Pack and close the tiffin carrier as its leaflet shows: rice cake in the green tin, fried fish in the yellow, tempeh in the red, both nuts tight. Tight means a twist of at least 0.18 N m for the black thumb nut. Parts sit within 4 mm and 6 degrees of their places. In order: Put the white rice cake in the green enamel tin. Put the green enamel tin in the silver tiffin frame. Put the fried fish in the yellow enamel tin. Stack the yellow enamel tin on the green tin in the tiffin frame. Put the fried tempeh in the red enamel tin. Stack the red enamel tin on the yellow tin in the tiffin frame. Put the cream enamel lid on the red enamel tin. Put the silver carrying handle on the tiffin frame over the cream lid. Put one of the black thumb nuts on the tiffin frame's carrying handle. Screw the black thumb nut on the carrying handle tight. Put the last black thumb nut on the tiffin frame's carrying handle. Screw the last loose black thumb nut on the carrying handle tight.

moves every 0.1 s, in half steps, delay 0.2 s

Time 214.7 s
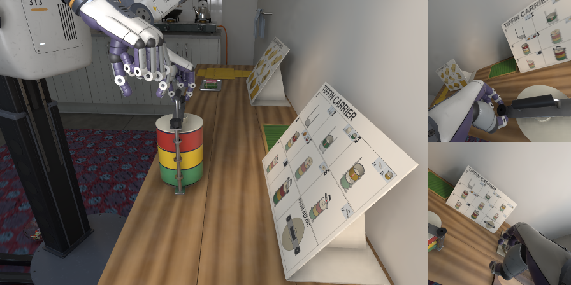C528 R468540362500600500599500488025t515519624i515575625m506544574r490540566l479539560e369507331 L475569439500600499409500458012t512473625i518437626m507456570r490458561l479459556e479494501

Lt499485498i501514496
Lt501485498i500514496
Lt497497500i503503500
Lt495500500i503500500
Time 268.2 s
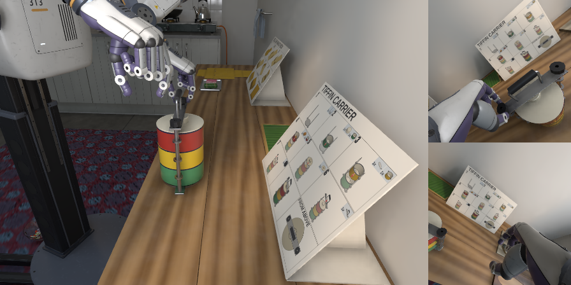C528 R468540362500600500599500488025t515519624i515575625m506544574r490540566l479539560e369507331 L475570439500600500400500506009t518469624i515435625m506455563r490457556l478458551e480492512

L500500497499506501500
L500500497500508500500
L499500499500508500500
L499500499500508500500
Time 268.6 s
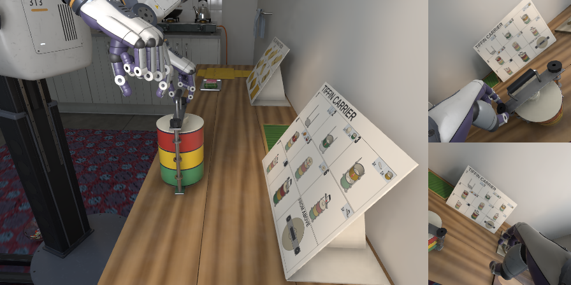C528 R468540362500600500599500488025t515519624i515575625m506544574r490540566l479539560e369507331 L475570439500600500400500510009t518469624i515436625m506455563r490457556l478458551e480492513

L500500497500508500500t493478492
L500500497500508500500
L499500499500508500500
L499500499
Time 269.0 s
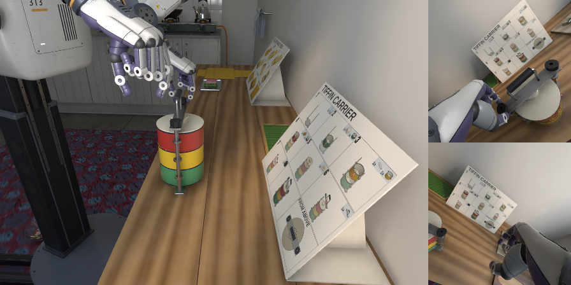C528 R468540362500600500599500488025t515519624i515575625m506544574r490540566l479539560e369507331 L475570439500600500401500514009t518469624i515436625m506455563r490457556l478458551e480492514

L499500499500506500500i505525490
L499500499499508501500
L499500499499508501500
L499500499500508500500t494478492i501524491
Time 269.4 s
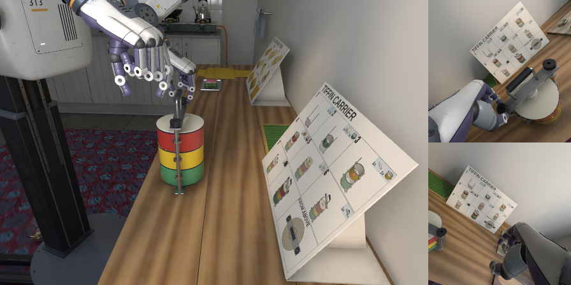C528 R468540362500600500599500488025t515519624i515575625m506544574r490540566l479539560e369507331 L475570439500600500401500517009t517469624i515436625m506455563r490457556l478458551e480492515

L499500499500508500500
L499500499500508500500
L499500501500508500500
L499500501500508500500i504525490
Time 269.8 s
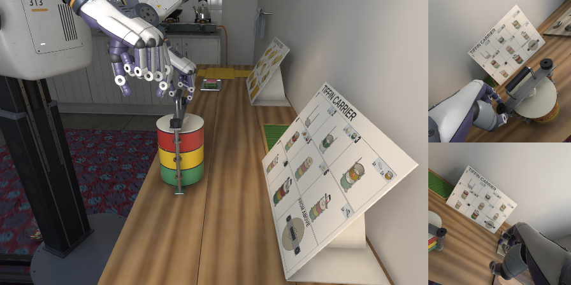C528 R468540362500600500599500488025t515519624i515575625m506544574r490540566l479539560e369507331 L475570439500600500402500521009t515469624i517435626m506455563r490457556l478458551e480492516

L499500501501508501500
L499500501501510501500
L499500501500514500500
L499500501500516500500
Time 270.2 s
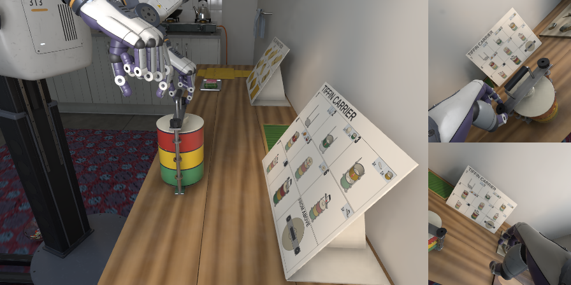C528 R468540362500600500599500488025t515519624i515575625m506544574r490540566l479539560e369507331 L475570438500600500403500526009t515469624i516435626m506455563r490457556l478458551e480492518

L500500500500498500500
hold
hold
hold
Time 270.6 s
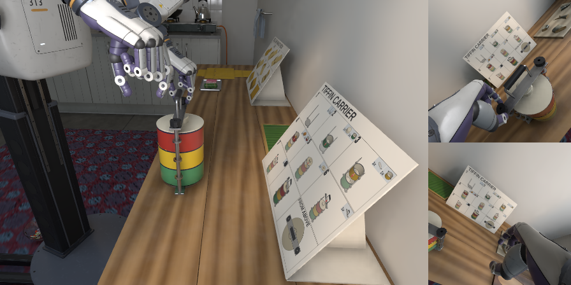C528 R468540362500600500599500488025t515519624i515575625m506544574r490540566l479539560e369507331 L475570439500600500405500532009t516469624i517435626m506455563r490457556l478458551e480492519

hold
L499500501500506500500
L499500499500512500500
L499500499500512500500
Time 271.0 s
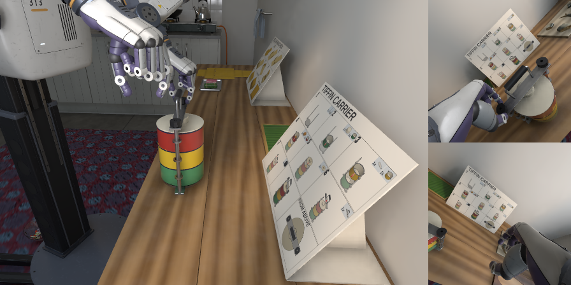C528 R468540362500600500599500488025t515519624i515575625m506544574r490540566l479539560e369507331 L475570439500600500404500528009t515469624i517436626m506455563r490457556l478458551e480493518

hold
hold
hold
hold
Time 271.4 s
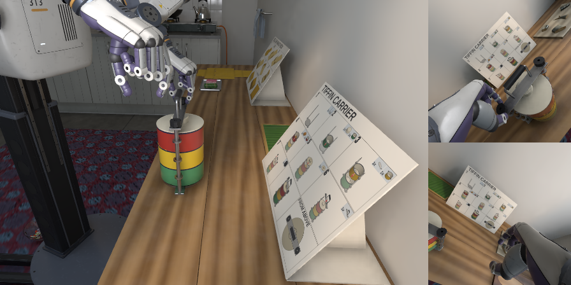C528 R468540362500600500599500488025t515519624i515575625m506544574r490540566l479539560e369507331 L475570439500600500406500533009t515469624i517435626m506455563r490457556l478458551e480493520

hold
Lt497489497i501513496
Lt499500500i500501500
Lt500502500i501498500
L499500501t499504500i501496500
Lt499511499i500491499m500501503r500501502l500501501
Li499490499m500501507r500500504l501503503
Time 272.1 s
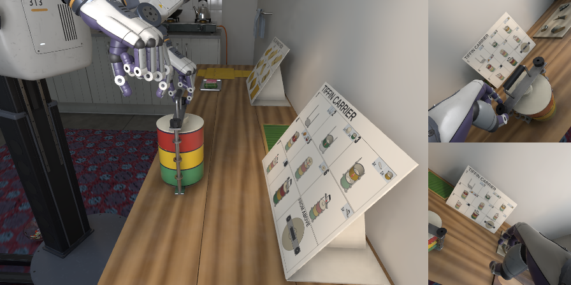C528 R468540362500600500599500488025t515519624i515575625m506544574r490540566l479539560e369507331 L475570438500600500406500533013t516471625i516433626m506455563r490457556l478458551e480493520

Lt500506500i499495500m500502507r500501504l501502506
Li499500500m500500506r500503504l501502505
Lm500500505r500503504l500500502
L501498499r500501505l500500502
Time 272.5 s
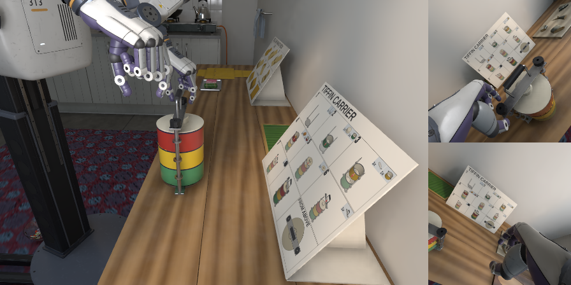C528 R468540362500600500599500488025t515519624i515575625m506544574r490540566l479539560e369507331 L475570439500600500406500534026t515481624i516423625m506457569r490457560l478460554e480493520

L500484500
L499460501r500500502
L494430508r500500501l500500502e486456523
L490406521e479442538
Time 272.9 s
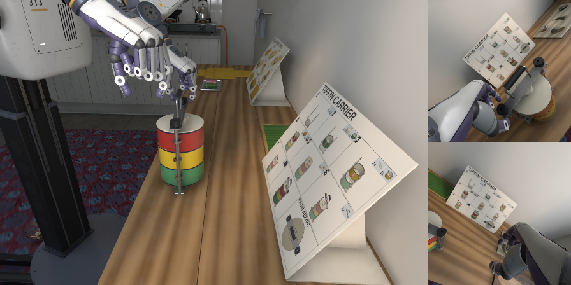C528 R468540362500600500599500488025t515519624i515575625m506544574r490540566l479539560e369507331 L475568439500600500406500534025t515481625i515425625m506457574r490460565l478461558e480492520

L481392535l501500501e473438552
L473390544e470444561
L467394552e466448565
L464398555
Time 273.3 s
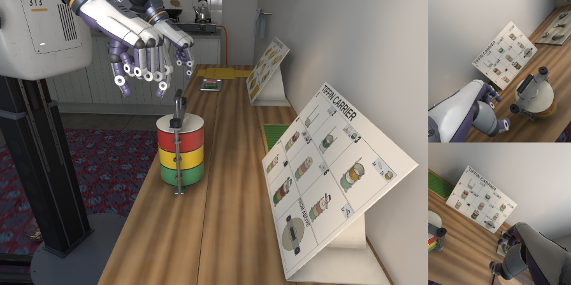C528 R468540362500600500599500488025t515519624i515575625m506544574r490540566l479539560e369507331 L473553442500600500406500534025t515481625i515425625m506457574r490460566l478461559e477483527

L461402563
L457412568
L457452568
L463512559
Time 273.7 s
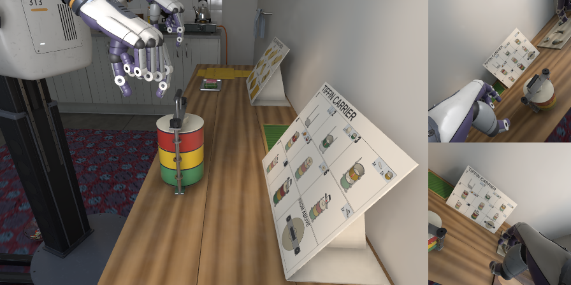C528 R468540362500600500599500488025t515519624i515575625m506544574r490540566l479539560e369507331 L465531454500600500406500534025t515481625i515425625m506457574r490460566l479461559e470474539

L477568539e503526523
L491576517503500503500e513524502
L501548501
hold
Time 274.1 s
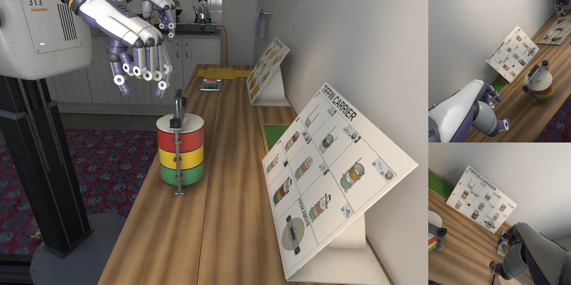C528 R467540362500600500599500488025t515519624i515575625m506544574r490540566l479539560e369507331 L459535464500600500406500534025t515481625i515425625m506457574r490460566l479461559e467475549

hold
hold
hold
hold
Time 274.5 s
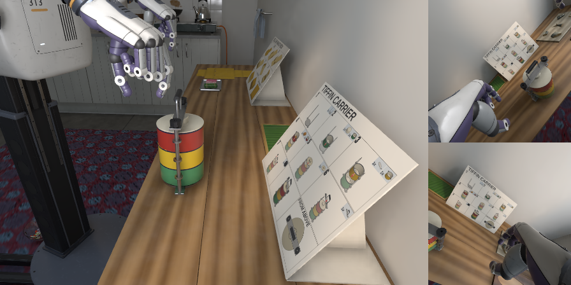C528 R468540362500600500599500488025t515519624i515575625m506544574r490540566l479539560e369507331 L459538463499600501406499534025t515481625i515425625m506457574r490460566l479461559e468477548

hold
hold
hold
hold
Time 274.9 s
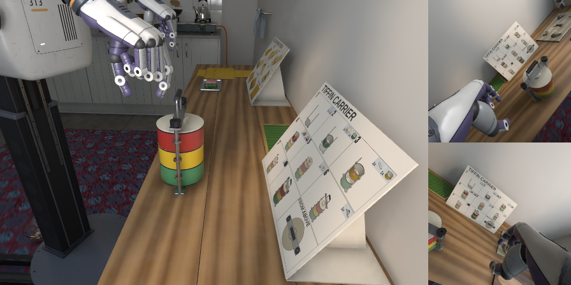C528 R468540362500600500599500488025t515519624i515575625m506544574r490540566l479539560e369507331 L460538464499600501406499534025t515481625i515425625m506457574r490460566l479461559e468477548

hold
hold
hold
hold
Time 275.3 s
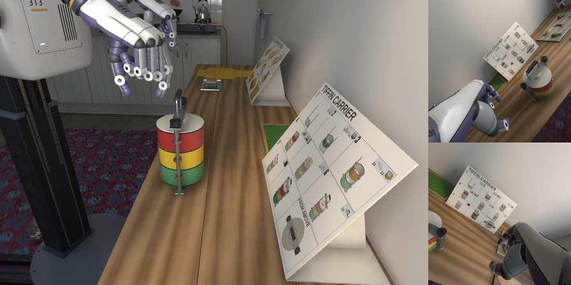C528 R468540362500600500599500488025t515519624i515575625m506544574r490540566l479539560e369507331 L459538464499600501406499534025t515481625i515425625m506457574r490460566l479461559e468477548

hold
hold
hold
hold
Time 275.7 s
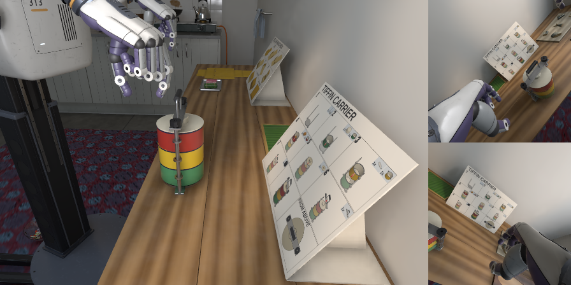C528 R468540362500600500599500488025t515519624i515575625m506544574r490540566l479539560e369507331 L459538464499600501406499534025t515481625i515425625m506457574r490460566l479461559e468477548

done
